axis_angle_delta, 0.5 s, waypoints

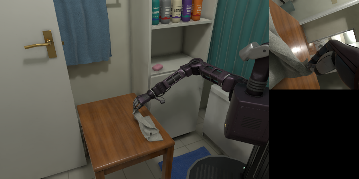R 621 -88 598, 57 16 -81, 27 89 37, 0, tips 15 29 103, 16 36 103, 3 39 106, -11 39 103, -23 40 92. Camera 239 829 1299, 34 -80 -49, -92 -38 -2

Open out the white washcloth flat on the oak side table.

position: 0.0 -0.2 0.2; rotation: 0.07 -0.13 0.99 12.9; thumb: -0.1 0.8 -0.2; index: 0.0 -0.4 -0.2; middle: 0.1 -0.5 -0.2; ring: 0.0 0.0 0.0; little: 0.0 0.0 0.0
